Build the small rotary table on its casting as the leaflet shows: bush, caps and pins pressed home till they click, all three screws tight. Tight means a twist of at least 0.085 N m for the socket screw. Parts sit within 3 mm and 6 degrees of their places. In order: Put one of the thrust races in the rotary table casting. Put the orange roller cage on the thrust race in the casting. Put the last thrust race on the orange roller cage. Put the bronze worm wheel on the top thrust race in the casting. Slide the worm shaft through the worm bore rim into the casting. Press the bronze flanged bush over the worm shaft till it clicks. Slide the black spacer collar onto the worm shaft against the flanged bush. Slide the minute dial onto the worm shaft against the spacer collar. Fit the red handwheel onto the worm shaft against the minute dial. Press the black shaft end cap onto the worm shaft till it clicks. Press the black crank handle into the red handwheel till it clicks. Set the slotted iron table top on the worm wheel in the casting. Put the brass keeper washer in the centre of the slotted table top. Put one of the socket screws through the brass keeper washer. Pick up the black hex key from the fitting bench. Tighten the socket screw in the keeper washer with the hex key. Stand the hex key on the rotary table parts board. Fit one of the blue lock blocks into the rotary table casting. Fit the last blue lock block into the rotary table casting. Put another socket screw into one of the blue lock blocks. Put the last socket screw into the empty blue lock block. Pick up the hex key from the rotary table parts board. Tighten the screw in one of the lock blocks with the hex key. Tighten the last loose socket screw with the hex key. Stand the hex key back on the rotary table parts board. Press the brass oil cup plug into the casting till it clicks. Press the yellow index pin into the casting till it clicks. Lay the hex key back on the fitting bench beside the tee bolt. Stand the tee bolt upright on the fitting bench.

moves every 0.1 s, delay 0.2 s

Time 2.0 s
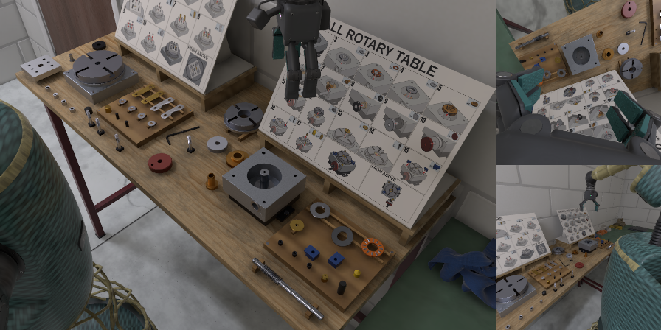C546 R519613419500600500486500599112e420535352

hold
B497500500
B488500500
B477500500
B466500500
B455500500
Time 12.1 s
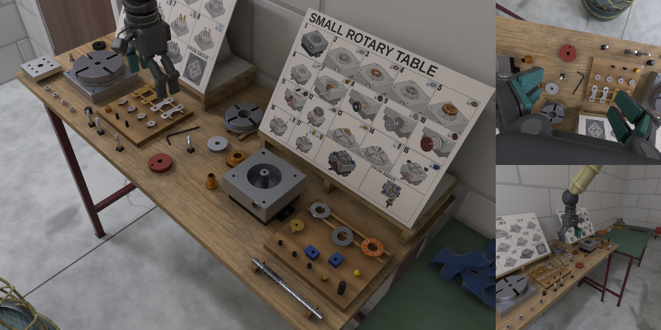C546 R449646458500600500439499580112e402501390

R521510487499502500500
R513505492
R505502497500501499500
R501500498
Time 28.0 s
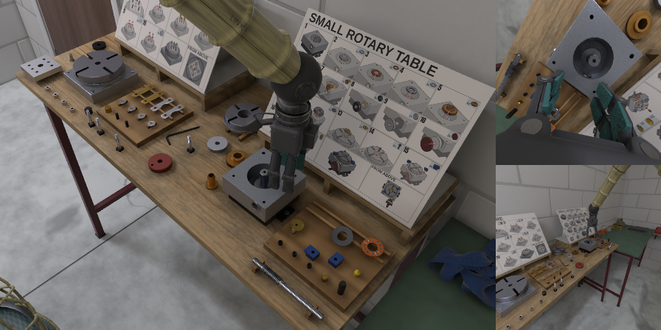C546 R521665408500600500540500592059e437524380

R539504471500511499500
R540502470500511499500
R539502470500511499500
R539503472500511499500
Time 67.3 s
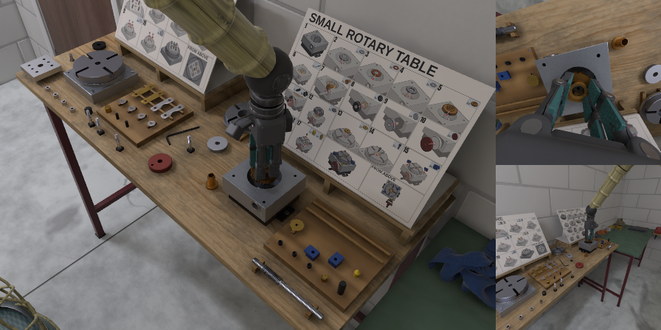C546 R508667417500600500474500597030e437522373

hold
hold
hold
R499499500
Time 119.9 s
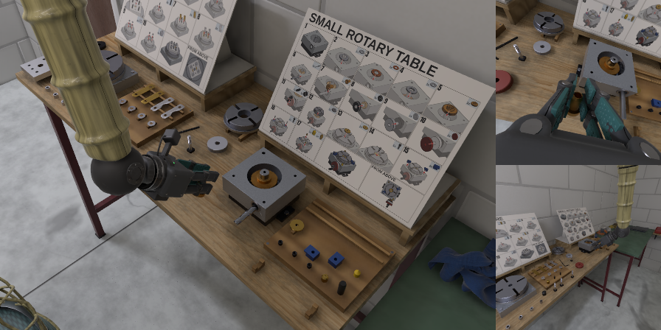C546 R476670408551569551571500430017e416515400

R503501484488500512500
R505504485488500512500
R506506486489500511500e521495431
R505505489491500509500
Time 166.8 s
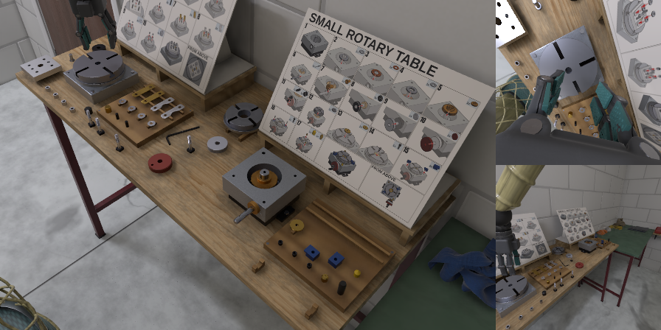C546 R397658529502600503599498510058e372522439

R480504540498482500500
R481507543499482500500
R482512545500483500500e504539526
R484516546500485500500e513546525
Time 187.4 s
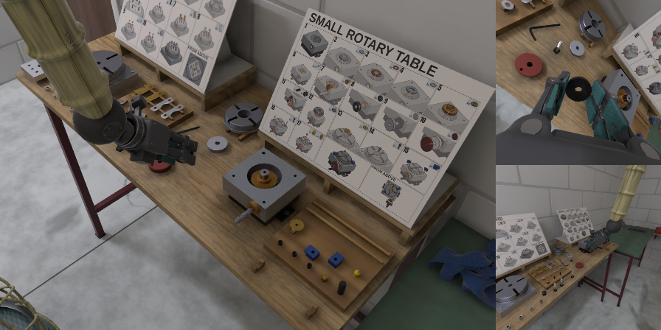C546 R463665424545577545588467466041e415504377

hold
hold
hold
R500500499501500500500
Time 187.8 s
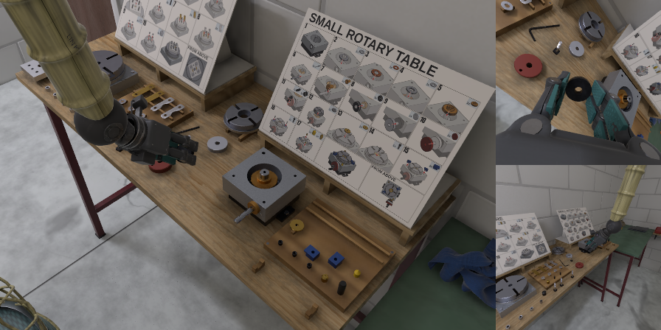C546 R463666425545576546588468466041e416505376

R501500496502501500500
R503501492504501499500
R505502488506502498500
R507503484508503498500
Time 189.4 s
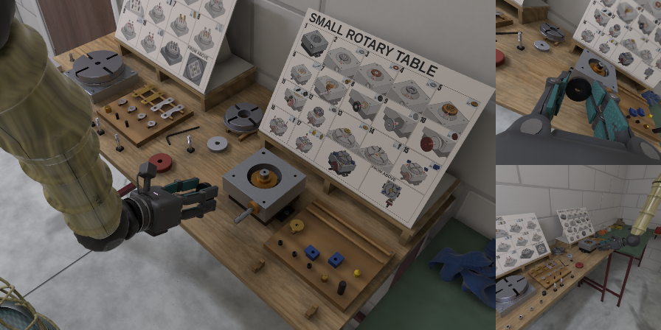C546 R476671397561543566578483439041e444531323

R509504481511504497500
R509505481511503496500
R508506483511502496500
R506508488511502495500
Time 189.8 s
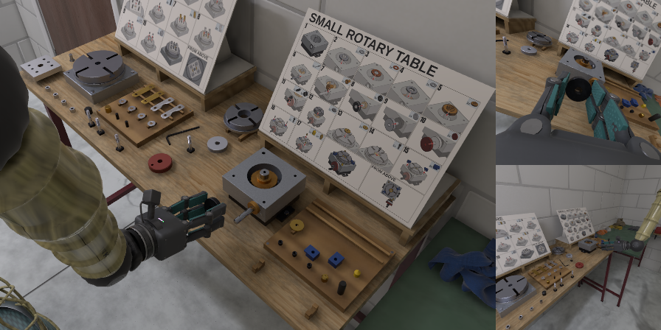C546 R480673389567529568573490433041e448542307

R506508491511501495500
R505509491511501495500
R506509491510500494500
R506508494509500495500
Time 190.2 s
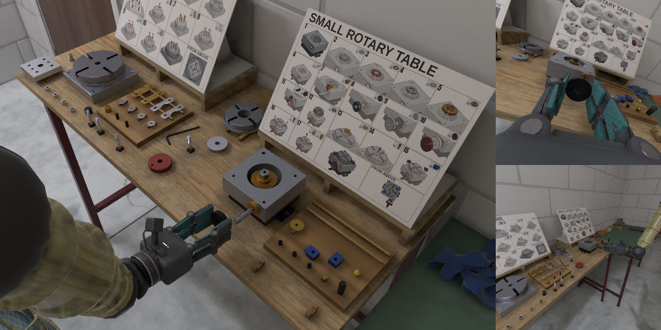C546 R483676383569513571572496430041e451557295

R507506498507501497500
R507503503504501498500
R506500506
R504499505
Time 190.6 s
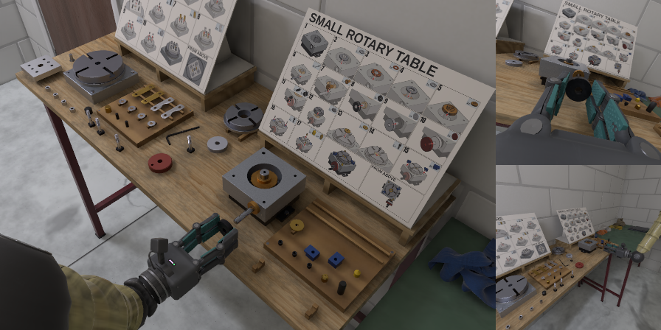C546 R487680381570501571571500430041e453571287

R503499504
R502499503
R501499503
hold
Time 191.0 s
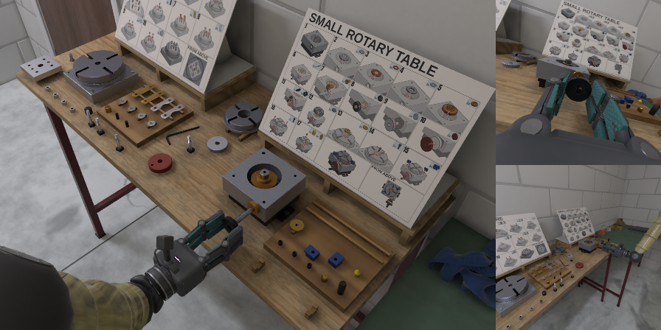C546 R489680383571500571571500429041e453574285

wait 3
R499499500
hold
R498498501
hold
R499499500
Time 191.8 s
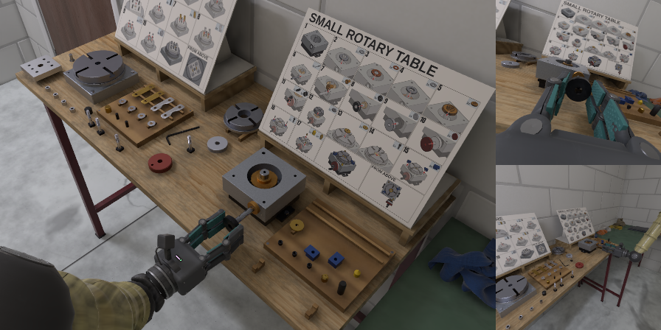C546 R489680384570500571571500430041e453574285

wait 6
R500499501
hold
R501500502
R501500502
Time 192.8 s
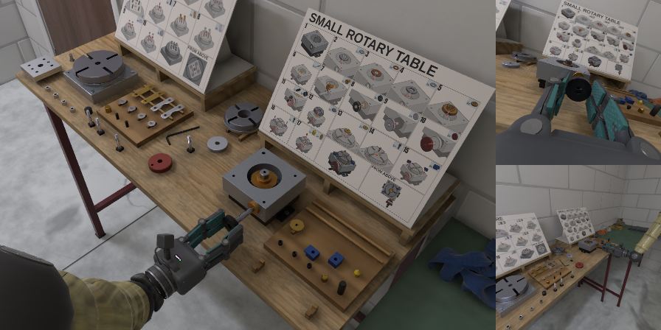C546 R489680384570500571571500430041e453574285

R501499502
R501499502
R501499502
R500499502
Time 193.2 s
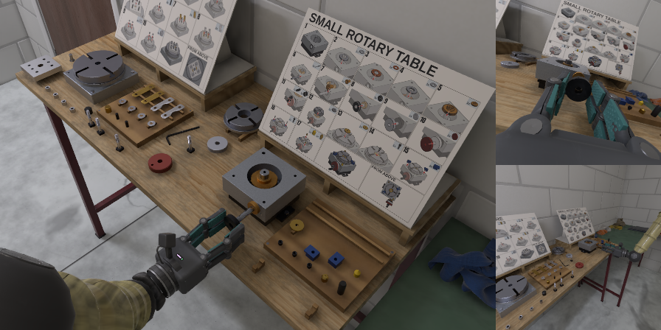C546 R489680385570500571571500430041e453575285

R500499502
R500500501
hold
hold
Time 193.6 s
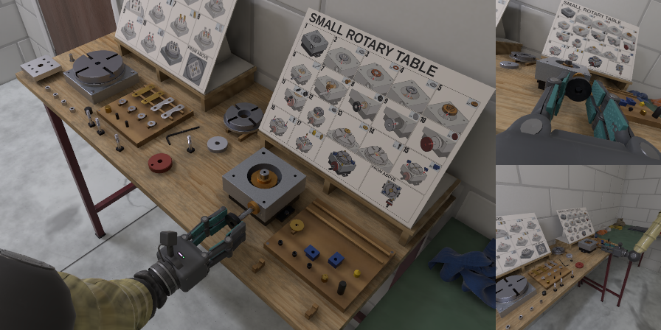C546 R490680385570500571571500430041e453575285

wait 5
R501499501
R502499503
R504499505
R505499506
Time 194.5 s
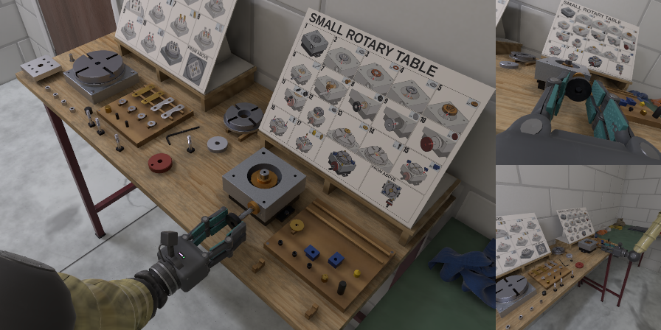C546 R490680385570500571571500430041e453575285

R506499507
R507499508
R507499508
R507499508
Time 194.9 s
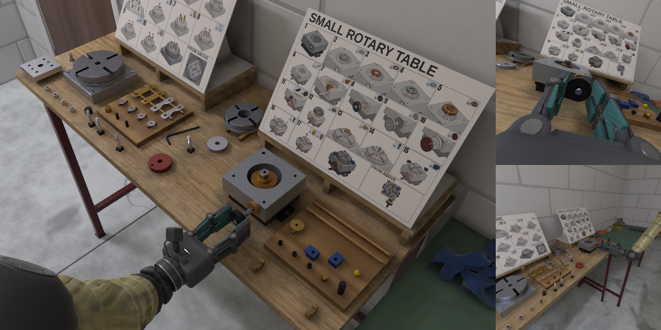C546 R493680388570500571571500430041e454577285

R507499508
R507499508
R505499505
R503499504
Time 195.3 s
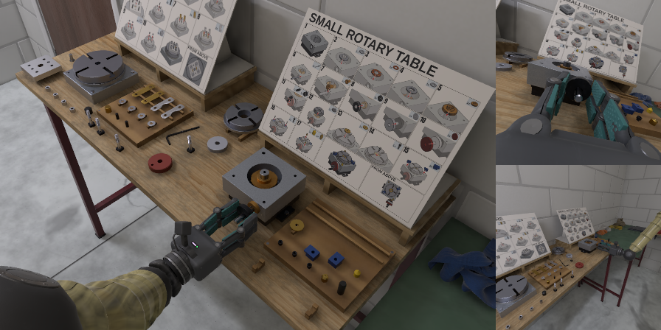C546 R496680391571500571571500429041e454580284

R502499503
R502500503
hold
R501499502
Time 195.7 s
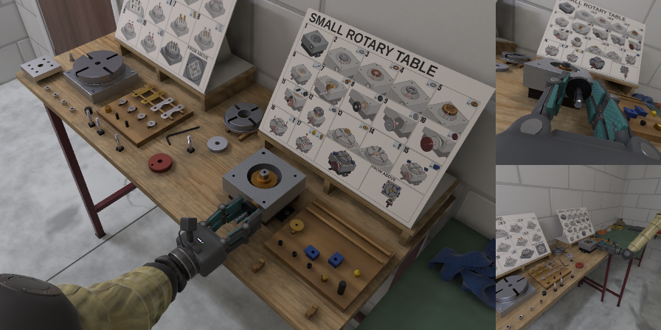C546 R498680393570500571571500430041e454581283

hold
hold
R501499502
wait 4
R500499502500500500527
R499499501
hold
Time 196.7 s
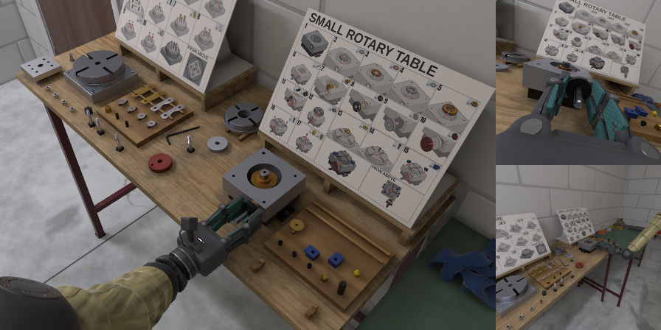C546 R498680393570500571571500430041e454582283

R499500499
hold
hold
R500499500
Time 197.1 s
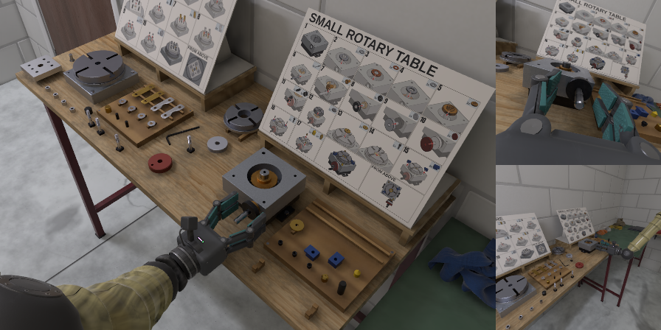C546 R498680394570500571571500430068e454582283

hold
hold
hold
R497499498
R494497496
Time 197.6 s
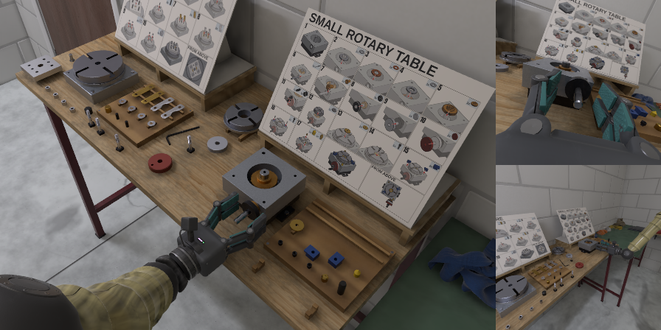C546 R498680393570500571571500430068e454581283

R491496494
R489495491
R491496492
R494497495
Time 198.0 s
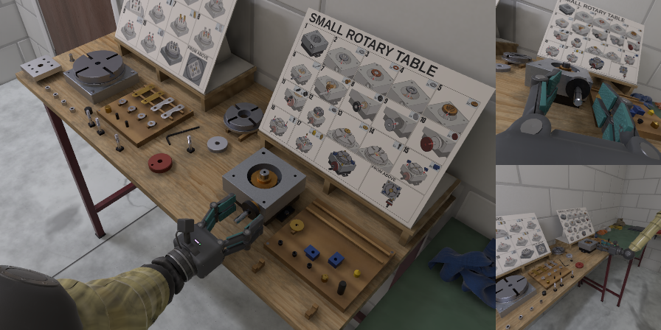C546 R496679392570500571571500430068e454578284

R496499497
hold
hold
hold
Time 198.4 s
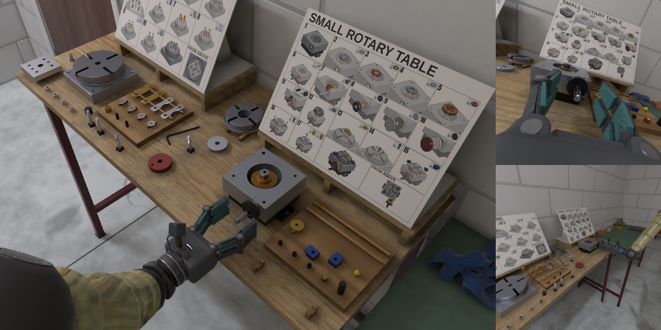C546 R493678389570500571571500430068e453575285

R498497501498500501500
R495493502496500504500
R490487503493500507500
R486482504490500509500
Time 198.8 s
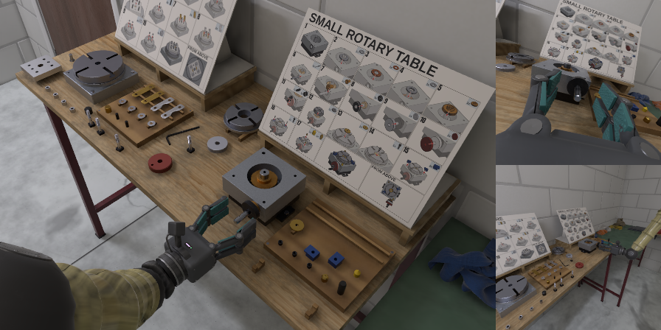C546 R493677389570502571571500430068e453574286

R485479505488500511500
R485480508488500512500
R487483514488501512500
R490487521487501513500
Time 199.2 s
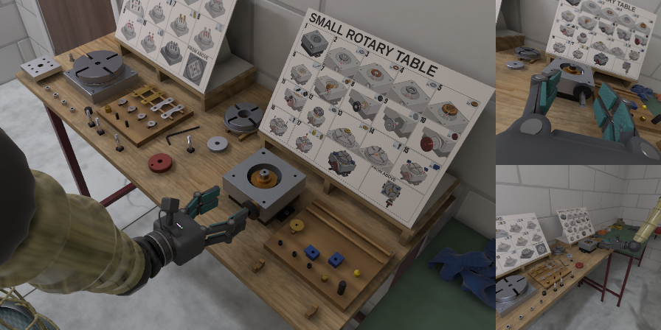C546 R488670390568523569571500430068e449551297

R494491526487500513500
R496494530487499513500e482457556
R495494532487500513500e481461556
R494494533487500512500e482471542
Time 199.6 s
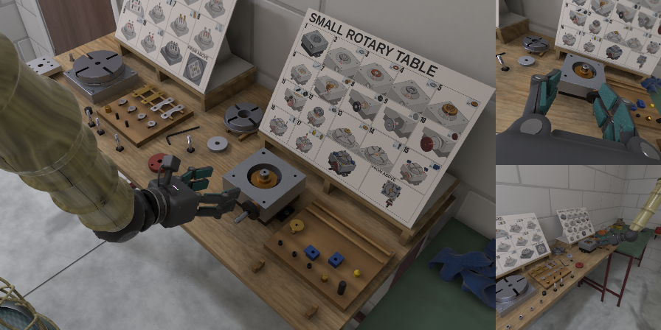C546 R484665400562548562571500429068e441530313

R494493533487500512500e482476536
R495494532488500513500e481477540
R495494532488499513500e478477550
R495494533487499513500e474478560
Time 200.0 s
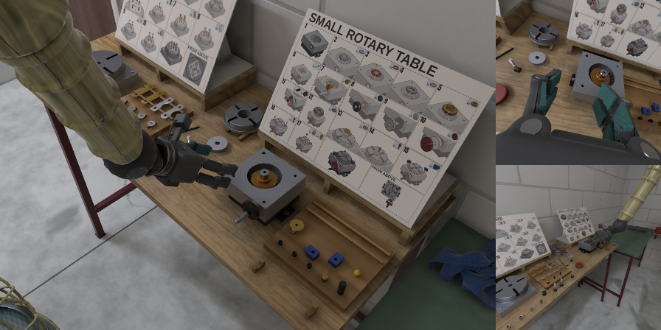C546 R482663414552569551570500429068e434516334

R495494533487500512500
R495497533488500512500
R497500533488500512500
R499502535488500513500e471502578
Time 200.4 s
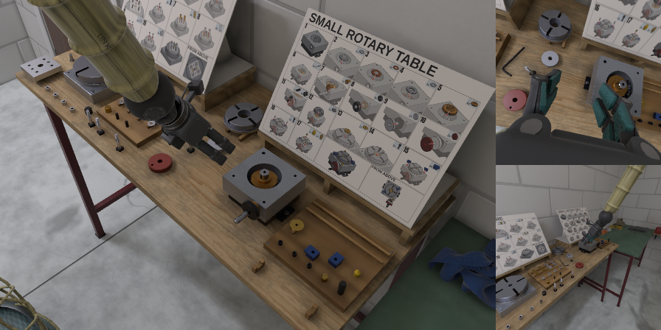C546 R480661428537586536571500429068e423507360

R499506536488500513500
R499509536488500512500
R500511535487500512500e478528574
R501513535488499512500
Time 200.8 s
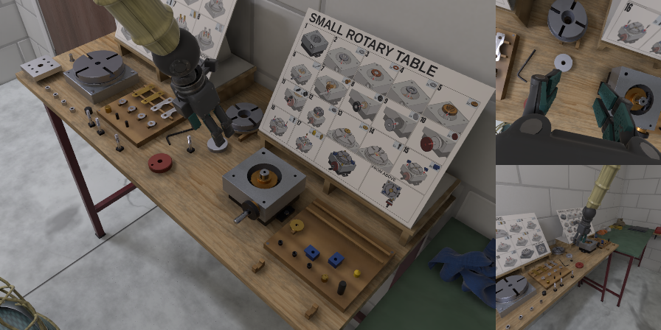C546 R479663443519596520570501429068e410507393

R500517532490499510500
R501520525492500508500e497534544
R501522514495500505500e497530536
R501522506
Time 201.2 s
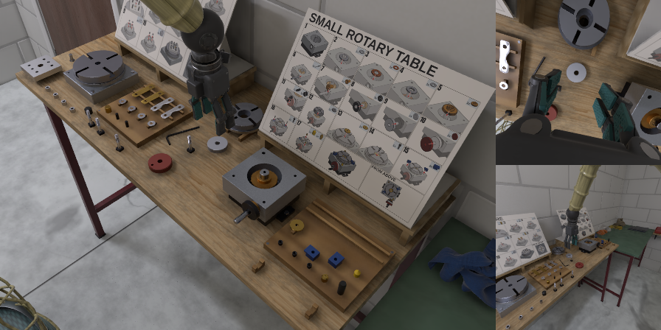C546 R479669458503600503571500430068e404521420

R501516501
R501509499
R500504500
hold
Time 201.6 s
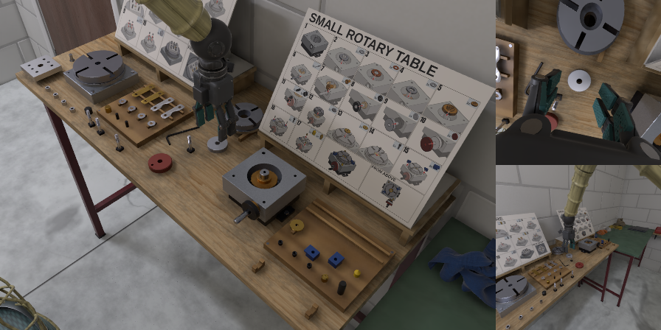C546 R480677461500600500571500430068e405530430

R500499499
hold
hold
R500500501
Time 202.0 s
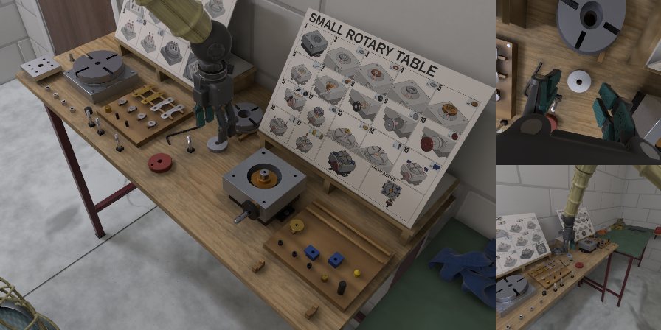C546 R480678460500600500571500430068e405531430

hold
R500500501
R500500501
hold
hold
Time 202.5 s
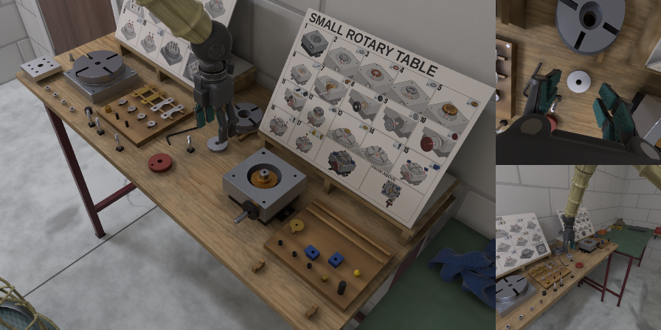C546 R480678461500600500571500430068e406531430

R499500501
hold
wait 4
R500502500
R500504499
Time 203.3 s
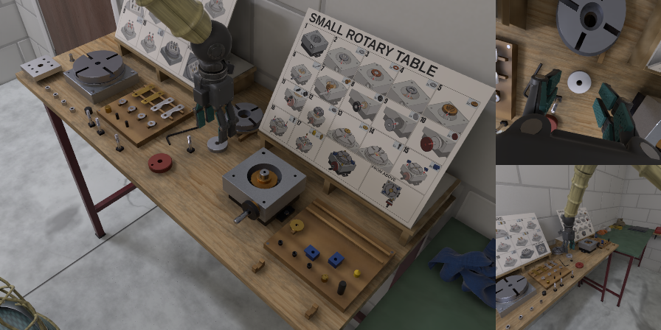C546 R480678461500600500571500430068e405531431

R500508499
R499512500
R499515500
R500517499
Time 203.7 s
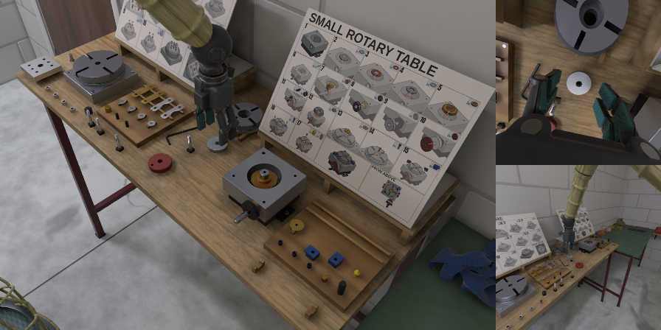C546 R480681461500600500571500430068e406532431

R500515499
R500513499
R499510499
R499506500
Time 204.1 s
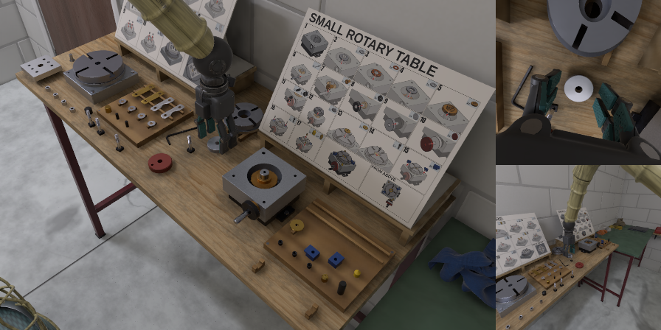C546 R480688461500600500571500429068e409536432

R500502500
hold
hold
hold
hold
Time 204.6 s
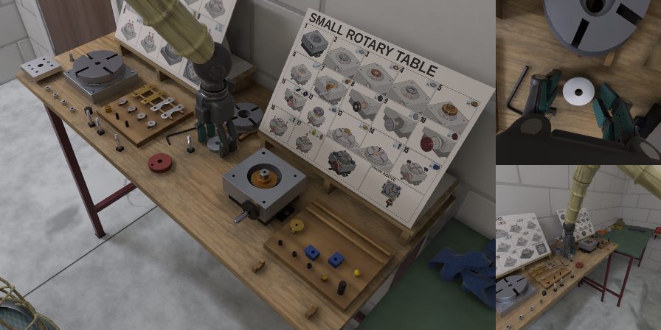C546 R480690460500600500571500430068e410538433

hold
R500499499
hold
hold
hold
R499500500500500500472
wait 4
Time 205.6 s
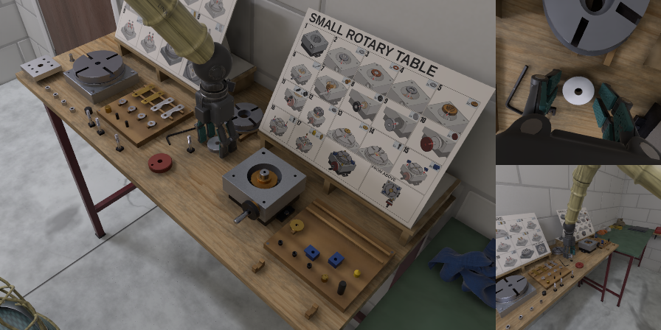C546 R480690460500600500571500430068e410538433

hold
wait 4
R500497500
R500495500
R500493500
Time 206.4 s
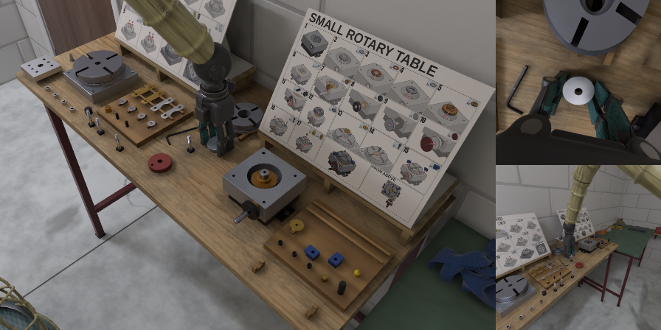C546 R480690460500600500571500430049e411538433

R499491500
R499488500
R499488500
R499492500
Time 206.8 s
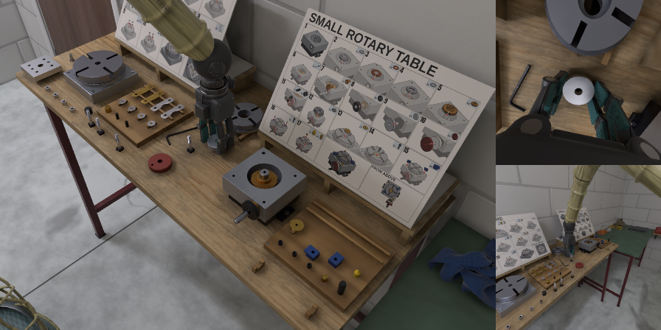C546 R480688460500600500571500430049e409536432

R500497500
hold
hold
hold
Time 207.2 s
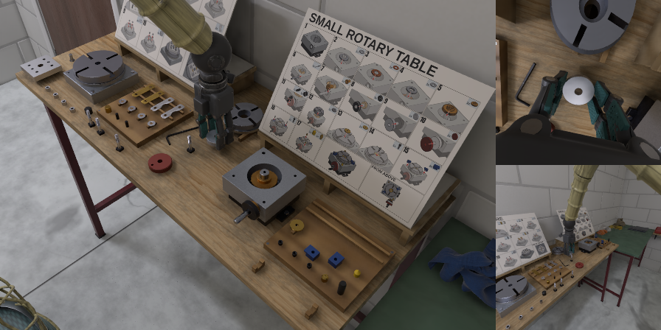C546 R480684460500600500571500430049e408534432

hold
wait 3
R499493499
R498485497501500499500
R497473493503500497500
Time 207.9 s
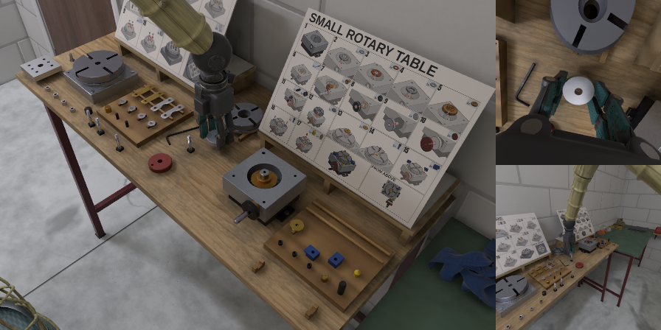C546 R480684460500600500571500430049e408535432

R496465489505500495500
R495465480507500493500
R495473472509500491500
R496483467511500489500
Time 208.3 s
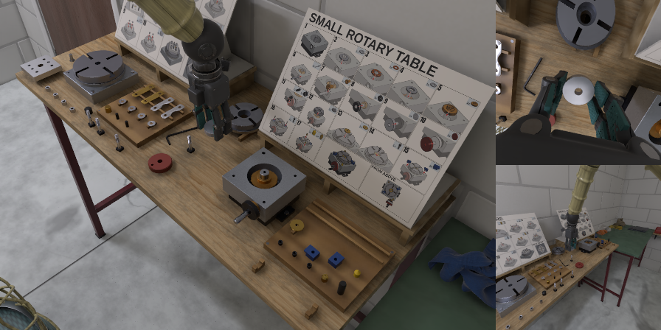C546 R479672456506600506571500430049e403525426

R497492465512500489500
R497496467511500490500
R498496469510501490500
R497496470510500490500
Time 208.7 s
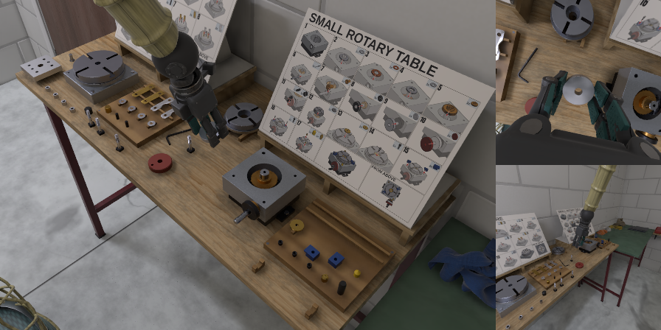C546 R477666442522595522571500430049e408510401

R496495470510500490500e533502416
R497496469510500490500e528508421
R498498467511500489500e526514423
R498500467511500489500e524520428
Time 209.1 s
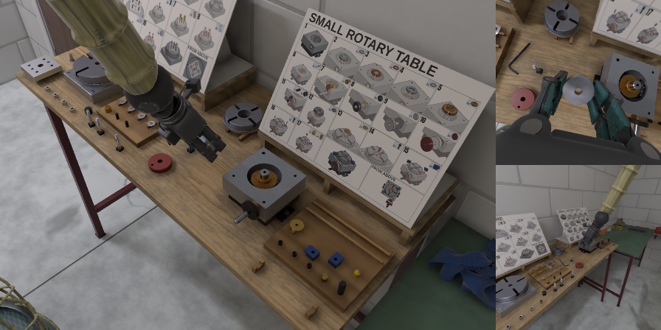C546 R476664428536586536571500429049e422507366

R499502468512500488500e524526430
R502505470512500488500e524533433
R504508470512500488500e521536441
R505509470512500488500
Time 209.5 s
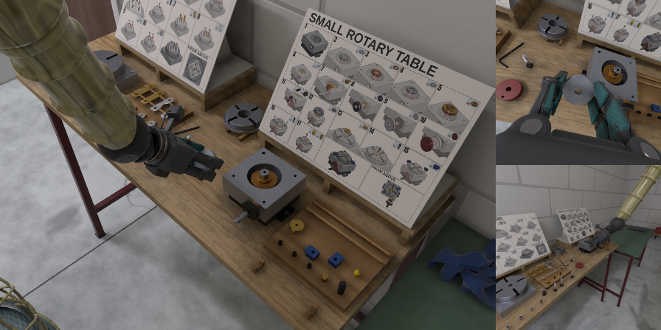C546 R476664414549571550571500430049e433515334

R504509469512501488500e516547437
R505510468512501488500e513546444
R505511468512500488500e511539461
R505510469511500488500e511529482
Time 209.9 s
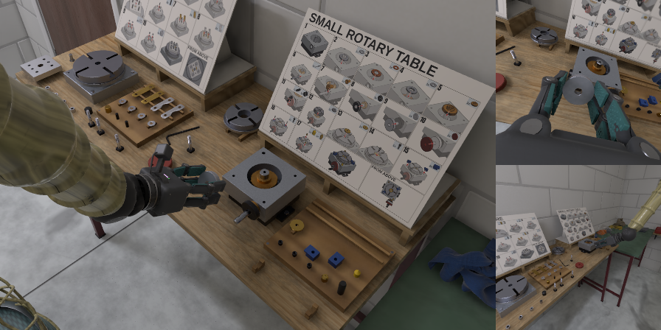C546 R478668401560552561571501429049e441533306

R505511471511501487500e514525497
R507512473512501488500e518528503
R510514478512500488500e520536501
R512516484511500488500e519543495
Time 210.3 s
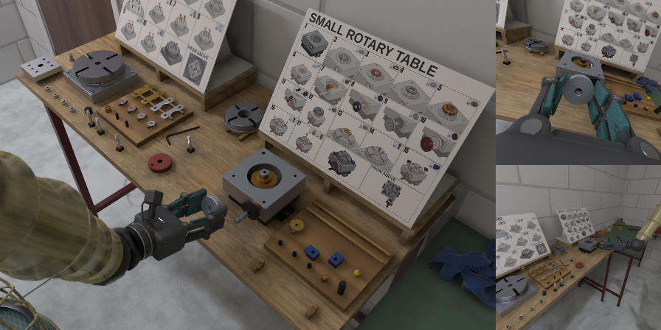C546 R480672388568528568571501429049e446547296

R514516490510500489500
R514512495508500491500
R512507502505500494500
R509503506
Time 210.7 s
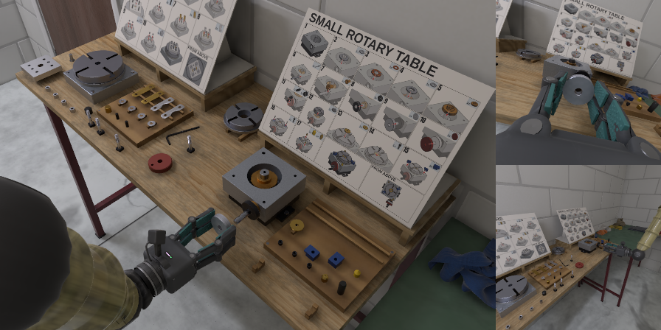C546 R485679382570505571571501430049e453564293

R505500507
R502499505
hold
hold
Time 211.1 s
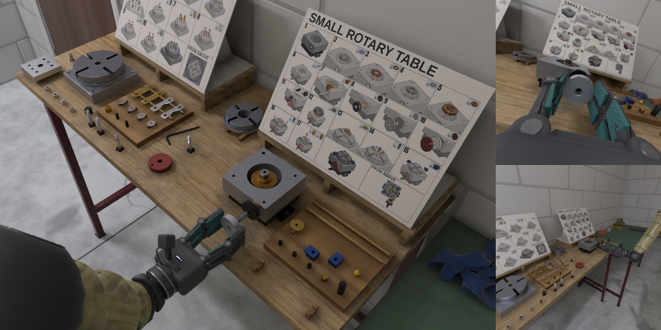C546 R489680384570500571571500430049e454572289

R500499500
hold
hold
hold
